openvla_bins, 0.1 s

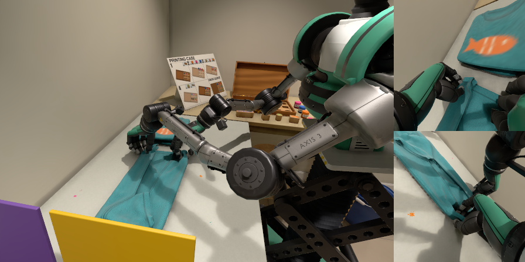R -46 89 733, -13 88 45, -98 -3 -21, 10, tips 15 36 123, 21 59 124, 4 63 124, -13 59 122, -28 61 109. L -188 72 750, -5 88 47, 70 37 -61, 3, tips 16 -42 121, 21 -58 125, 4 -62 124, -12 -57 122, -28 -59 109. Base. Camera 438, 5 -88 -47

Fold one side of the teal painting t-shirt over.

128 128 128 128 128 128 40 128 128 128 128 128 128 128 128 128 128 128 128 128 128 128 128 128 128 128 128 128 29 128 129 128 128 128 128 128 128 128 128 128 128 128 128 128 128 128 128
